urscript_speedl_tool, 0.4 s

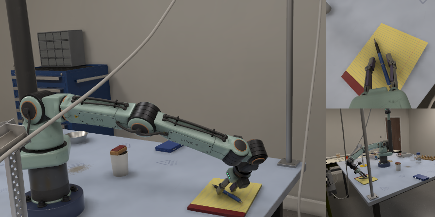R 149 432 961, -23 72 65, 94 0 34, 30. Camera 1211, -1 20 98, 100 6 0

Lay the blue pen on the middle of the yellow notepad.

speedl(in_tool([0.107, 0.025, -0.126, 0.00, -0.02, 0.00]), a=5)
rq_move(65)
